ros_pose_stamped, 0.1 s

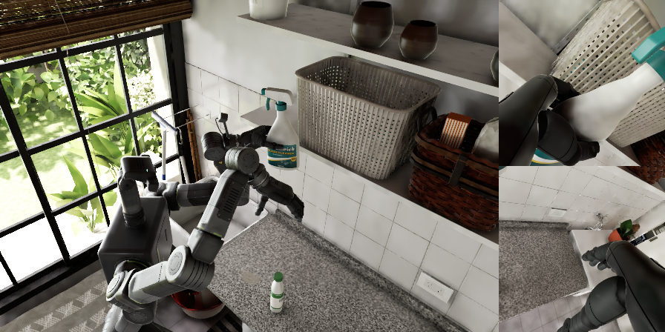R 466 -110 658, 0 0 -100, 100 0 0, 96, tips 15 -12 123, 21 106 124, 4 106 125, -13 107 122, -28 104 102. L 485 87 784, 92 -39 -4, -39 -92 -4, 49, tips 15 -14 124, 20 -78 125, 4 -78 125, -13 -79 121, -28 -78 109. Camera 391 -943 1412, -1 82 -58, 100 1 0
right_pose: {position: {x: 0.4657, y: -0.1102, z: 0.6581}, orientation: {x: -0.708, y: -0.707, z: 0.000, w: 0.001}}
right_gripper: {position: 0.0960}
right_thumb: {thumb_x: 0.0149, thumb_y: -0.0119, thumb_z: 0.1231}
right_index: {index_x: 0.0211, index_y: 0.1056, index_z: 0.1242}
right_middle: {middle_x: 0.0039, middle_y: 0.1062, middle_z: 0.1253}
right_ring: {ring_x: -0.0126, ring_y: 0.1067, ring_z: 0.1216}
right_little: {little_x: -0.0282, little_y: 0.1043, little_z: 0.1022}
left_pose: {position: {x: 0.4846, y: 0.0874, z: 0.7838}, orientation: {x: 0.706, y: -0.155, z: 0.680, w: 0.123}}
left_gripper: {position: 0.0494}
left_thumb: {thumb_x: 0.0147, thumb_y: -0.0136, thumb_z: 0.1244}
left_index: {index_x: 0.0198, index_y: -0.0776, index_z: 0.1253}
left_middle: {middle_x: 0.0038, middle_y: -0.0784, middle_z: 0.1251}
left_ring: {ring_x: -0.0131, ring_y: -0.0790, ring_z: 0.1213}
left_little: {little_x: -0.0278, little_y: -0.0781, little_z: 0.1091}

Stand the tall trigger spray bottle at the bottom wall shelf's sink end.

right_pose: {position: {x: 0.4652, y: -0.1101, z: 0.6582}, orientation: {x: -0.708, y: -0.707, z: 0.000, w: 0.001}}
left_pose: {position: {x: 0.4590, y: 0.1151, z: 0.8151}, orientation: {x: 0.704, y: -0.135, z: 0.689, w: 0.101}}
left_gripper: {position: 0.0347}
left_thumb: {thumb_x: 0.0189, thumb_y: -0.0486, thumb_z: 0.1153}
left_index: {index_x: 0.0201, index_y: -0.0590, index_z: 0.1215}
left_middle: {middle_x: 0.0039, middle_y: -0.0691, middle_z: 0.1224}
left_ring: {ring_x: -0.0126, ring_y: -0.0749, ring_z: 0.1207}
left_little: {little_x: -0.0272, little_y: -0.0763, little_z: 0.1091}
